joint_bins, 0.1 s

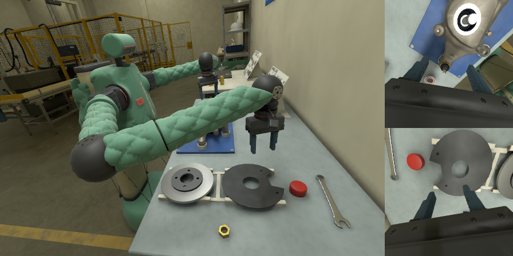R joints 91 58 -82 94 -90 98 -74, 820 -431 165, 1 -1 -100, -94 -34 0, 60. L joints 94 39 -79 126 101 -99 26, 570 59 210, 0 0 -100, -89 -45 0, 82. Torso joints 545. Base. Camera 729 -974 535, -24 86 -45, 97 21 -12

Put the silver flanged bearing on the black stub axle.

128 128 128 128 128 128 128 138 127 136 130 132 129 127 124 191 128 128 128 128
